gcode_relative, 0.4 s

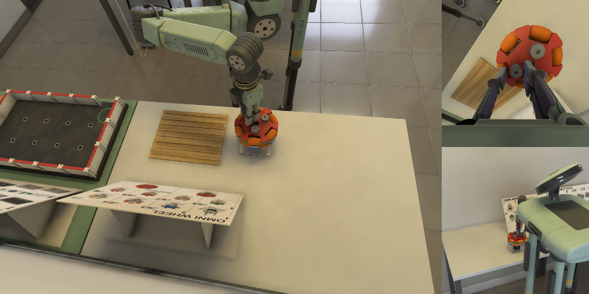R 534 -10 137, 0 0 -100, 72 69 0, 32. Base. Camera 1018 71 838, -45 -18 -88, -17 98 -12

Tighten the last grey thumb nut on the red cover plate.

G91 G1 X0.6 Y0.7 Z-0.5 A0.1 B0.0 C49.3 S31.6
